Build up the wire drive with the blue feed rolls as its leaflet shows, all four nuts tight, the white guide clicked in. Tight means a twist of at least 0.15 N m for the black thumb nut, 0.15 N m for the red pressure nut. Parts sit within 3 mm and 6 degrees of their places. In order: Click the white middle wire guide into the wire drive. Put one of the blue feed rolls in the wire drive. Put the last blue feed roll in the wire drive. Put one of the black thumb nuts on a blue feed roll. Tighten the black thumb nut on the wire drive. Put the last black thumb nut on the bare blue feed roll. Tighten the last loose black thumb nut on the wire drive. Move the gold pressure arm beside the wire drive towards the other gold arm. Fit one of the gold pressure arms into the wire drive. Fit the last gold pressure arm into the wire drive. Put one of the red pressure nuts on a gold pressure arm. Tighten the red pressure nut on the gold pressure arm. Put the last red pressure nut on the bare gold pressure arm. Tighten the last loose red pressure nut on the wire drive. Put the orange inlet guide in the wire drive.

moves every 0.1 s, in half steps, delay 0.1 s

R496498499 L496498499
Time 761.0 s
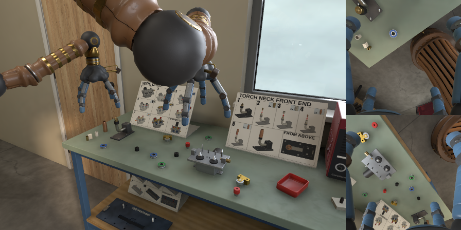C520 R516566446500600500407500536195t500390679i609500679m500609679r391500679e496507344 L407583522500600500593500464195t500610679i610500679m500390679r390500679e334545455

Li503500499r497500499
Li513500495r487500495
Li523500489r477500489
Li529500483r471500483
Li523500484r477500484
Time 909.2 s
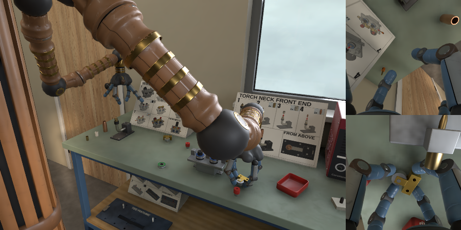C520 R566645454494600496594507534053t500466679i537500679m500539678r474500679e523553366 L416609613500600500456500410051t500535679i645500658m500465679r355500658e348566539

Rr505500500
Rt500503499i495500498m500496499r505500498
Rt500508497i488500495m500489496r510500494
Rt500512495i481500492m500483493r516500490
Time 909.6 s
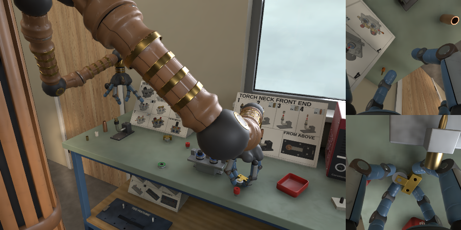C520 R566645454494600496594507534053t500466679i537500679m500539678r478500679e523553366 L416609613500600500456500410051t500535679i645500658m500465679r355500658e348566539

hold
hold
Ri484499494r514500492
hold
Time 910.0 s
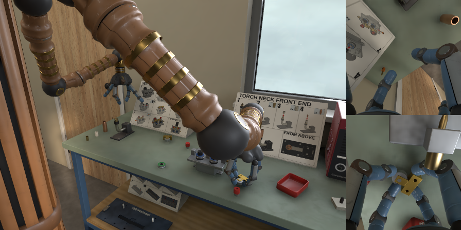C520 R566645454494600496594507534047t500469678i534500678m500535677r479500678e523553366 L416609613500600500456500410051t500535679i645500658m500465679r355500658e348566539

R498498500
hold
hold
R502490500
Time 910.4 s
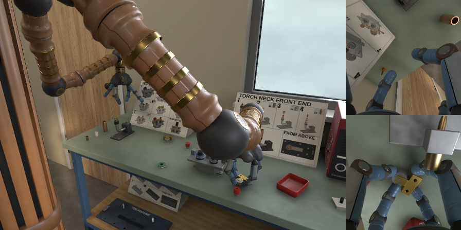C520 R566645454494600496594507534047t500469678i534500678m500535677r479500678e523553366 L416609613500600500456500410051t500535679i645500658m500465679r355500658e348566539

R504480501e514488503
R504468499
R504454499
R499430504500502500500
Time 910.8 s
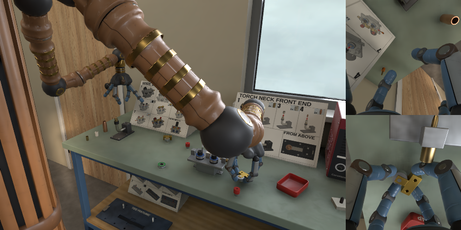C520 R567640454494600496594507534047t500469678i534500678m500535677r479500678e525551365 L416609613500600500456500410051t500535679i645500658m500465679r355500658e348567539

R489412514500506500500e521478498
R470406537500510500500i484498493m501487495e522482513
R447412558500514500500e515492534
R418434571500512500500e505508546
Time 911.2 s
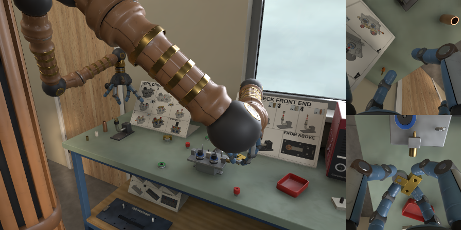C520 R564624459495600497595506530047t500469678i534500678m500535677r479500678e528547364 L416609613500600500456500410051t500535679i645500658m500465679r355500658e348567539

R399458575500510500500e497518554
R394478578500510500500e493522564
R398488579500508500500e491520572
R400496577500508500500e488520577
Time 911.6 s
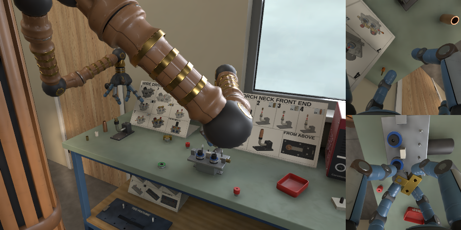C520 R541613477495600497598506520047t500469678i534500678m500535677r479500678e527551375 L416609613500600500456500410051t500535679i645500658m500465679r355500658e348567539

R400502577500508500500i484498493r513500493e484520578
R401514575500508502500e477522579
R403530574500508502500e472522578
R412556570502508500500e465524568
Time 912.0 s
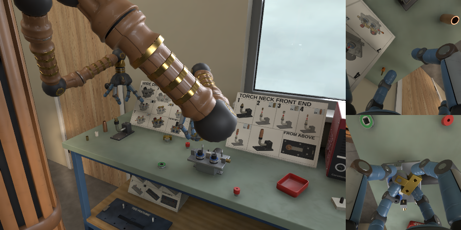C520 R522614493495600496599506514047t500469678i534500678m500535677r479500678e524555391 L416609613500600500456500410051t500535679i645500658m500465679r355500658e348567539

R426580560502508500500e460526557
R446592546504506501500e460524543
R463592531504504501500e467520530
R482572517
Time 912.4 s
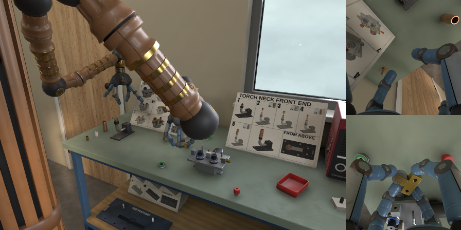C520 R504633508493600496599507508047t500469678i534500678m500535677r479500678e515561405 L416609613500600500456500410051t500535679i645500658m500465679r355500658e348567539

R495550505
R502524498
hold
hold
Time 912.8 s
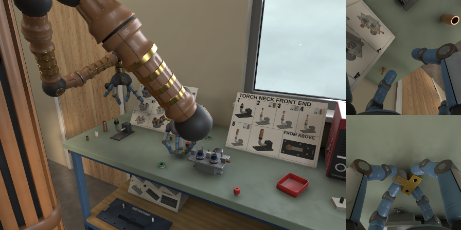C520 R503643509493600497599507508047t500469678i534500678m500535677r479500678e511563408 L416609613500600500456500410051t500535679i645500658m500465679r355500658e348567539

R498498498
R498500498i484497492m501487495r512499493
R500504498
R500508498
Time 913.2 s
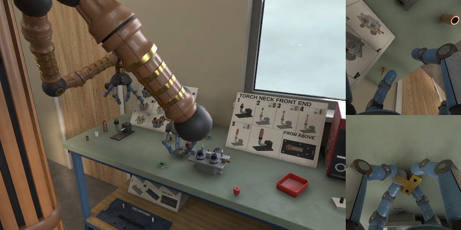C520 R503643509493600497599507508047t500469678i534500678m500535677r479500678e511563407 L416609613500600500456500410051t500535679i645500658m500465679r355500658e348567539

R498508498
R499508496
R501508496
hold
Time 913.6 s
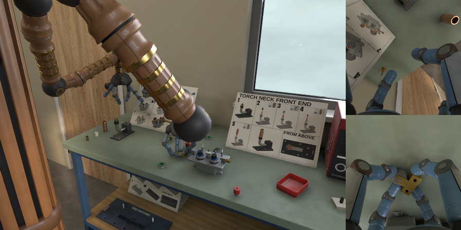C520 R503646509493600497599507508047t500468678i533499677m500535677r479500678e510564407 L416609613500600500456500410051t500535679i645500658m500465679r355500658e348567539

R498498498
R500498498
hold
Rt499511495i485498494r513499494
hold
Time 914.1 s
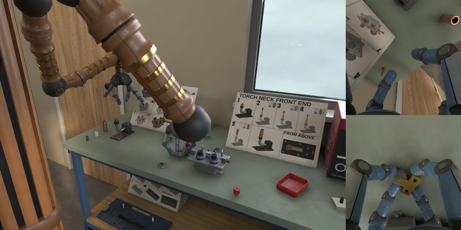C520 R503646510493600497599507508047t500468678i533499677m500535677r479499678e510564407 L416609613500600500456500410051t500535679i645500658m500465679r355500658e348567539

hold
Rt499508496i489499495m501491496r510500495
Rt500503499i496500499m500497499r503500499
R499498496t500499500i501500500m500501500r499500500
Rt500499500i501500500m500501500r499500500
Rt500498500i501500500m500501500r498500500
Rt500498500i502500500m500502500r498500500
Rt500494500i506500500m500506500r492500500
Rt500489500i513500500m500513500r481500500
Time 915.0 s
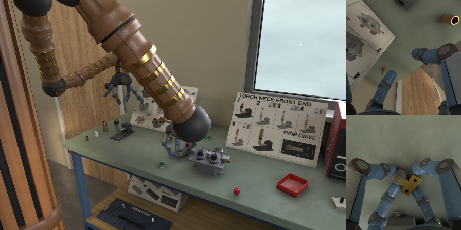C520 R503645509493600497599507508053t500465678i537499678m500538678r476500678e510564407 L416609613500600500456500410051t500535679i645500658m500465679r355500658e348567539

Rt500489500m500513501r478500500
Ri507500501m500511502
Rm501509502
Rt500499501m501508502
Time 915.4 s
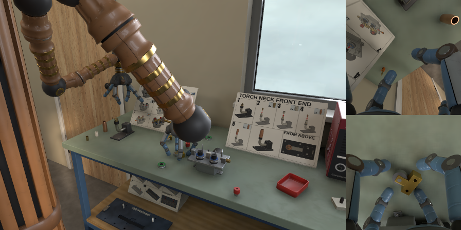C520 R503645509493600497599507508074t500454678i548499678m500548678r456500678e510564407 L416609613500600500456500410051t500535679i645500658m500465679r355500658e348567539

Rt500499501m501508502
hold
Rm500507502
R500502498
R500498498m500507502
R500482498
R500464502m500506501
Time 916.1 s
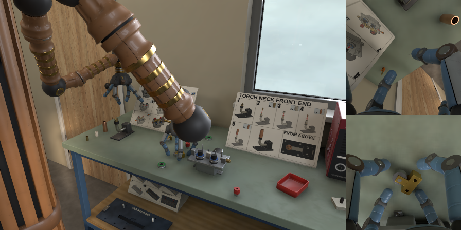C520 R503645509494600497599506508079t500452679i548499679m500551679r453500678e510564407 L416609613500600500456500410051t500535679i645500658m500465679r355500658e348567539

R491446525500502498500m500497500
R477440550500506498500m500493499e517472557
R466454577501508496500m500491499e519460586
R463470599501510494500m500493499e503458605
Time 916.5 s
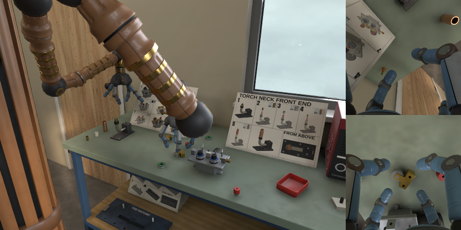C520 R500635515494600498600506506083t500452679i548499679m500554680r453500678e513561413 L416609613500600500456500410051t500535679i645500658m500465679r355500658e348567539

R459482608503510495500e483462613
R457490608505512495500e471462610
R459506598505510497500e465468601
R465522581505508497500e460474586
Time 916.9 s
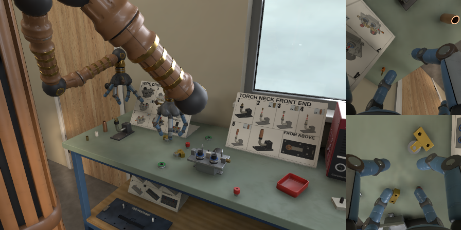C520 R493631536498600498600502499076t500452679i548499679m500548679r453500678e510552437 L416609613500600500456500410051t500535679i645500658m500465679r355500658e348566539

R480532545
R495534513
R503524496
hold
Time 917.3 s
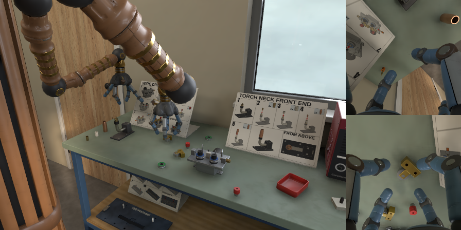C520 R487637551500600499600500494076t500452679i548499679m500548679r453500678e503549449 L416609613500600500456500410051t500535679i645500658m500465679r355500658e348567539

hold
hold
R503514496
R505530495
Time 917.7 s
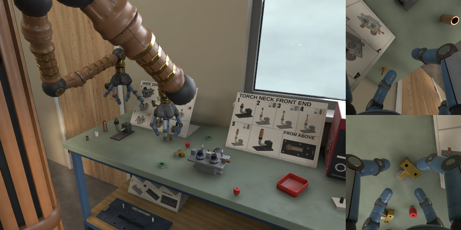C520 R487638550500600500600500494076t500452679i548499679m500548679r453500678e503549448 L416609613500600500456500410051t500535679i645500658m500465679r355500658e348567539

R503534495
R501530496
R499518496
R498504498
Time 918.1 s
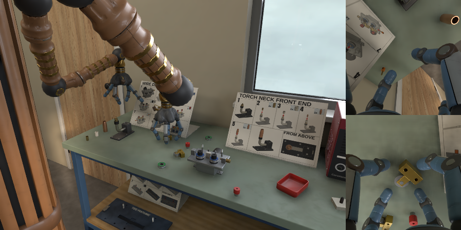C520 R488644550500600500600500494076t500452679i548499679m500548679r453500678e501550449 L416609613500600500456500410051t500535679i645500658m500465679r355500658e348567539

Ri500501500
Rt500504500i497501500m500497500r502500501
Rt500506500i495500500m500495500r504500501
Ri495500500
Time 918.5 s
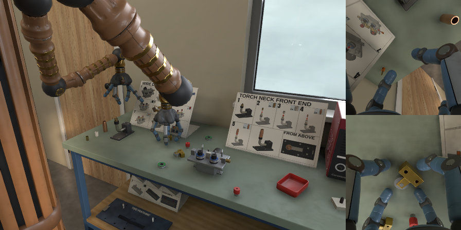C520 R488646550500600500600500494073t500454679i547500679m500547679r453500679e500551449 L416609613500600500456500410051t500535679i645500658m500465679r355500658e348567539

Rt500506500i495500500m500495500r505500500
Rt500506500i495500500m500495500r506500500
Rt500506500i495500500m500495500r506500500
Rt500506500i495500500m500495500r506500500
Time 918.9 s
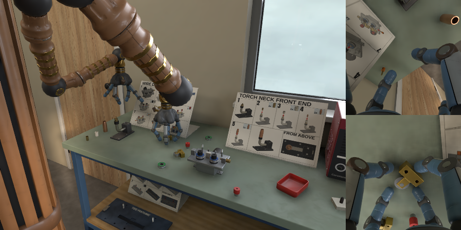C520 R488646550500600500600500494059t500462679i541500679m500540679r458500679e500551449 L416609613500600500456500410051t500535679i645500658m500465679r355500658e348567539

Rt500506500i499500500m500495500r506500500
Rt500506500i501500500m500495500r506500500
Rt500506500m500495500r506500500
Rt500506500m500495500r506500500
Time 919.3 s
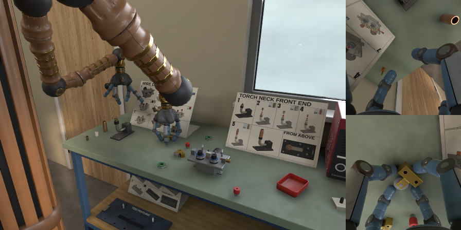C520 R488646550500600500600500494047t500469679i539500679m500535679r464500679e500551449 L416609613500600500456500410051t500535679i645500658m500465679r355500658e348567539

Rt500506500m500495500r506500500
Rt500506500m500495500r506500500
Rt500506500m500495500r506500500
Rt500506500m500494500r501500500
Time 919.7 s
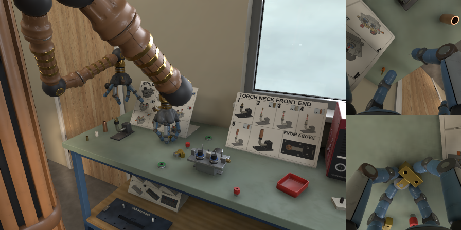C520 R488646550500600500600500494032t500477679i540500679m500529679r471500679e500551449 L416609613500600500456500410051t500535679i645500658m500465679r355500658e348567539

Rt500501500m500494500
Rt500499499m500494500r499500499
Rt500505498i495500499m500495498r506500498
Rt500511495i488500495m501490494r513500494
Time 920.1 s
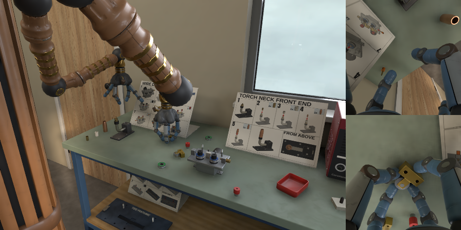C520 R488646550500600500600500494026t500478679i540500679m499524680r471500679e500551449 L416609613500600500456500410051t500535679i645500658m500465679r355500658e348567539

Rt500515493i482500493m501485491r519500492
Rt500514493i482499493m500483491r518499492
Rm500483491r518499492
hold
R501496496r517498491
R499482494
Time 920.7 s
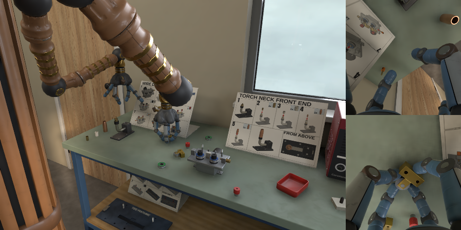C520 R488646550500600500600500494023t500481679i538500678m500524679r474501679e500551449 L416609613500600500456500410051t500535679i645500658m500465679r355500658e348567539

R492464488
R474454460e521510468
R455458431e520526443
R448484418e503538437
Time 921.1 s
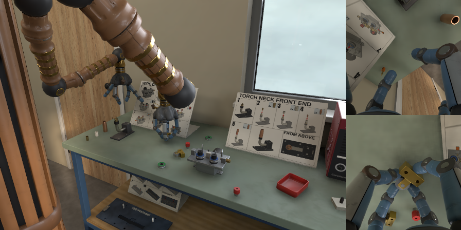C520 R485640547500600500600500494023t500481679i538500678m500524679r474501678e503552444 L416609613500600500456500410051t500535679i645500658m500465679r355500658e348567539

R449514422e489540445
R465532452e486526470
R488536481
R499522496
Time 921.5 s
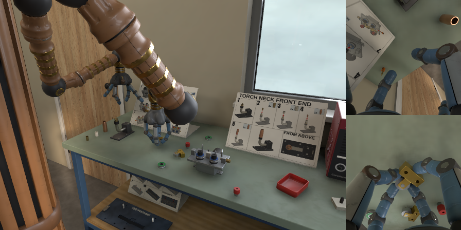C520 R476641532500600501600500494023t500481679i538500678m500524679r474501678e503561431 L416608613500600500456500410051t500535679i645500658m500465679r355500658e348567539

Rm499483491r517497491
hold
hold
hold
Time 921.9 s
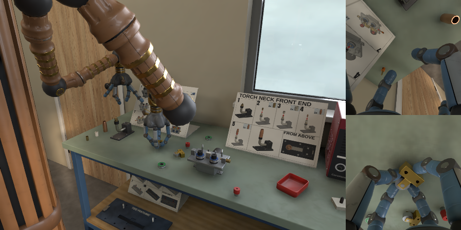C520 R476644532500600500600500494023t500481679i538500678m500524679r474500678e502561431 L416609613500600500456500410051t500535679i645500658m500465679r355500658e348567539

hold
R500502498
R500506498
R500508498
